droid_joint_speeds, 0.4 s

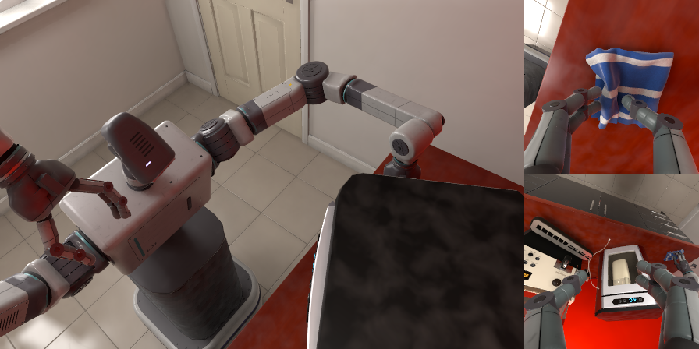R joints 167 46 -64 108 135 -115 -25, 339 -160 1362, 47 17 -87, -34 94 0, 69, tips 0 -44 146, 12 43 146, -12 43 147. L joints 136 74 -110 86 -85 97 38, 583 478 944, 4 2 -100, 89 45 4, 28, tips 0 23 145, 12 -22 147, -12 -22 146. Torso joints 128. Camera 763 -191 1868, -46 42 -78, 75 65 -9

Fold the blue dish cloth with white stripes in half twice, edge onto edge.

[0.00, 0.00, 0.00, 0.00, 0.00, 0.00, 0.00, 0.45, 0.000, 0.000, 0.000, 0.000, 0.000, 0.000, 0.000, 0.000, 0.000, -0.07, -0.01, -0.01, -0.04, -0.01, -0.08, -0.02, 0.82, 0.000, -0.003, 0.001, 0.000, -0.001, 0.002, 0.000, 0.002, 0.000, 0.000]
